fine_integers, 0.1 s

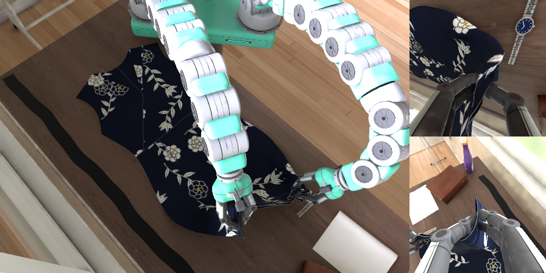R 890 171 1024, 52 24 -82, 39 -92 -2, 0, tips 0 -10 146, 12 6 147, -12 5 146. L 747 363 869, 5 -54 -84, 69 62 -36, 0, tips 0 11 146, 12 -5 147, -12 -6 148. Camera 1065 95 1878, -42 -3 -91, -11 99 2
88951,17119,102369,-28167,-5610,-8791,0,0,-1020,14639,1151,619,14692,-1151,497,14621,74654,36337,86908,10286,25938,-7379,0,0,1063,14595,1152,-499,14676,-1151,-631,14819

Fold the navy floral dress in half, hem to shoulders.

88941,17110,102483,-28148,-5619,-8784,0,0,1726,13080,1152,-1507,13605,-1151,-1333,13669,75066,34086,85318,10087,26009,-7733,0,0,-177,13988,1151,481,14232,-1152,648,14238
